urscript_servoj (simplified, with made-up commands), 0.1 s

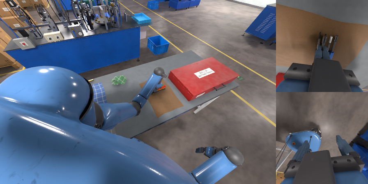R joints 28 -9 117 0 -109 -28, 342 -353 747, 0 0 -100, 0 -100 0, 94. L joints -5 29 83 0 -110 151, 602 172 832, 3 -1 -100, 55 83 1, 7. Torso joints 605. Base. Head 32 55. Camera 91 38 1520, 49 30 -82, 53 -85 0
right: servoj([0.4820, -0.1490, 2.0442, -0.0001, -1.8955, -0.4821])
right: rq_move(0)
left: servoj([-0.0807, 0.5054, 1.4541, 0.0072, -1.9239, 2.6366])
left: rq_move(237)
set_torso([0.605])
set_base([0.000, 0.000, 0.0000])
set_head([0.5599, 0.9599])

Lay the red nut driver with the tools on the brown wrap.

left: servoj([-0.0820, 0.5042, 1.4447, 0.0076, -1.9119, 2.6380])
left: rq_move(245)
set_base([0.000, 0.000, -0.0001])
